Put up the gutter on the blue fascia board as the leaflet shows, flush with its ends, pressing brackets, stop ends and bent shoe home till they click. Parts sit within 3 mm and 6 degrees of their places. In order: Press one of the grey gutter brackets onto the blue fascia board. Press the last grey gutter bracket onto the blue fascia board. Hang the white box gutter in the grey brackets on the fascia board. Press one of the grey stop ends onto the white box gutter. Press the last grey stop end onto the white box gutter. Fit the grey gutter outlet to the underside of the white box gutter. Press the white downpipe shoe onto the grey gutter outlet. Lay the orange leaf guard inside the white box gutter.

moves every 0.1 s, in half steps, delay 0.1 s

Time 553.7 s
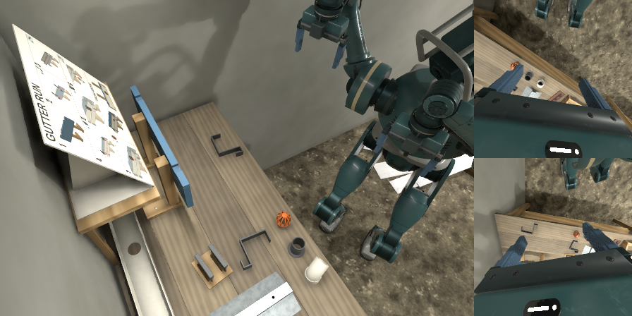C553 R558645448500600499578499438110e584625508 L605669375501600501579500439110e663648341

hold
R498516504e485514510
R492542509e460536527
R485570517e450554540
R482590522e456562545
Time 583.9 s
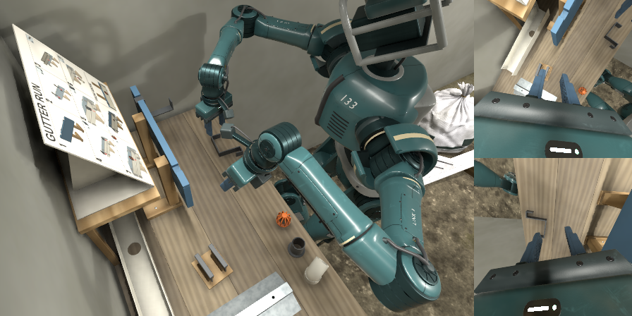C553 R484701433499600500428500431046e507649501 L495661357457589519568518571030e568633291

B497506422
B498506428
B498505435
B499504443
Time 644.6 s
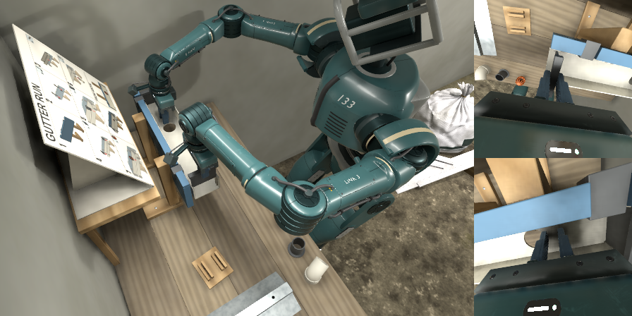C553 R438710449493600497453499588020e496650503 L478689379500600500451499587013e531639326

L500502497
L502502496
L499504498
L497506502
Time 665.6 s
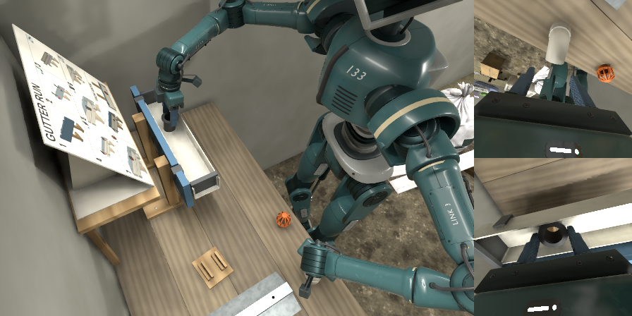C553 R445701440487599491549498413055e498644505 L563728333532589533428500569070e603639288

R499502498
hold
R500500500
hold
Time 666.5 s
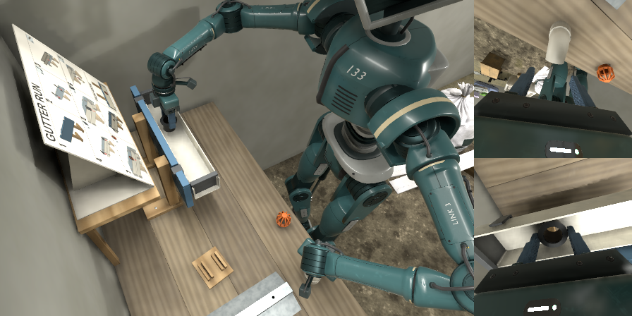C553 R444703440495600495549498413055e496644500 L563728333532589533428500569070e603639288

R499524498505500493500
R500522500
R500518500
R500514500
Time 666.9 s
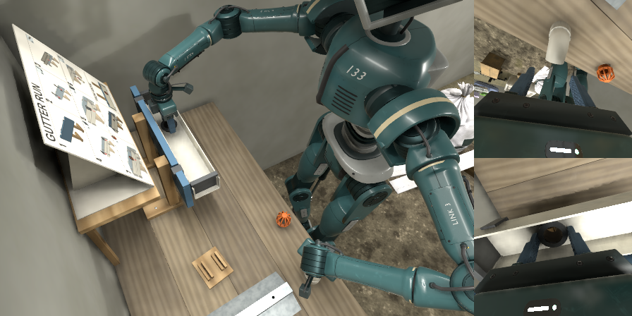C553 R444708439500600499549499413055e495646495 L563728333532589533428500569070e603639288

R500510500
R500506500
hold
hold
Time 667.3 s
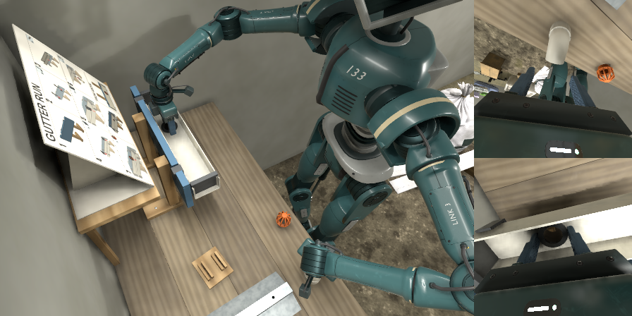C553 R444710439500600498549499413055e495647495 L563728333532589533428500569070e603639288

R500500500500500500514
R500500500500500500510
hold
hold
hold
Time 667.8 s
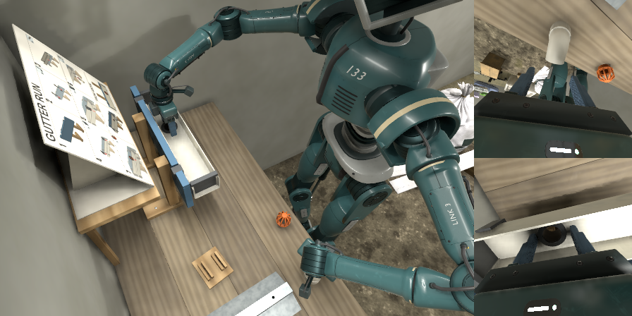C553 R444710439500600499549499413065e495647495 L563728333532589533428500569070e603639288

hold
R498484501 L498524501e483502498
R498466501 L498548501
R497442500 L497558500
R500430500 L500558500
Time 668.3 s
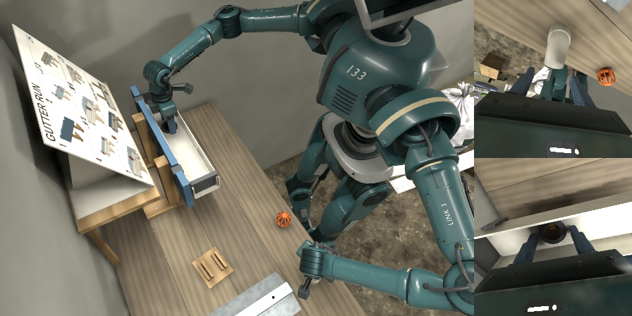C553 R444706440500600499549499413065e495645495 L563732333532589533428500569070e600640288

R500434500 L500552500
R501450502 L501546502
R501472502 L500528500
R500490500 L500510500
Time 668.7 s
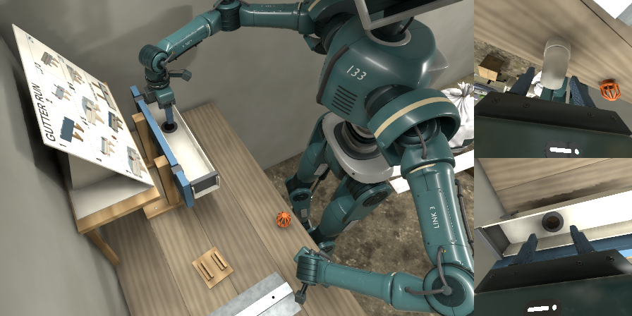C553 R444694440500600499549499413065e494639496 L563744334532589533428500569070e595645289

hold
L500500500498500501460
L500500500498500501460
L500500500500500500460
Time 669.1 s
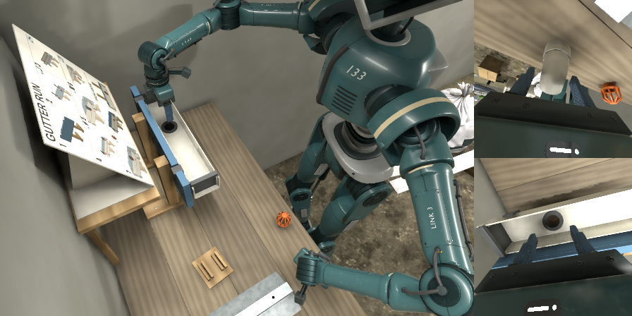C553 R444692440500600499549499413065e494639496 L563745334532589533428500569067e594646289

L500500500500500500460
L500500500500500500460
L500500500500500500490
L500500500500500500490
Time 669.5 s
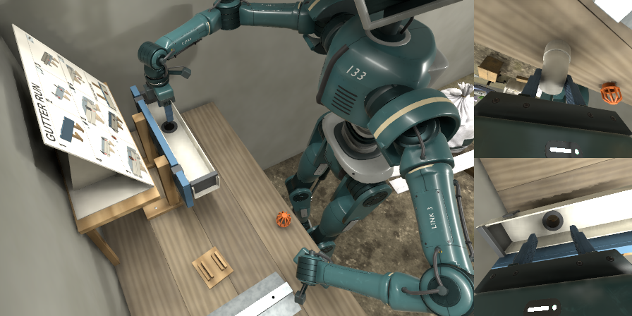C553 R444692440500600499549499413065e494639496 L563745334532589533428501569044e594646289

L500500500500500500490
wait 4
R519484485497496500511 L500476500
R541468465496494498500 L498452501
R561454449493492498500 L495432504500496497500
R575452437490490497500 L490422510502492493500
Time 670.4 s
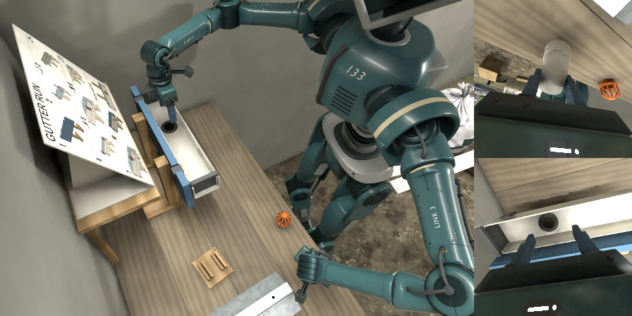C553 R448689436500600497551497414076e494638497 L563740334532589532428500569044e597644288

R582454432488488497500 L476414521503484485500
R583458431486486496500 L468410531504476476500
R585466427485486497500 L462408535505470471500
R588472425482486497500 L461408538505470471500
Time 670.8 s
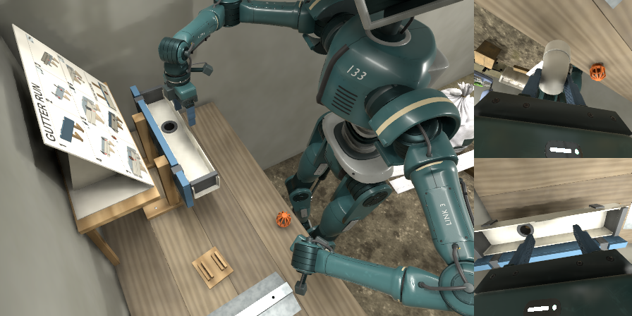C553 R464680423502599489557490419076e494636496 L559723338536585538421507560044e598640288

R591482422478484497500 L460408540505470471500
R591488422475482497500 L459408538505470471500
R589496422472482497500 L459410538505470471500
R592504419466482496500 L457408539505470471500e463488501
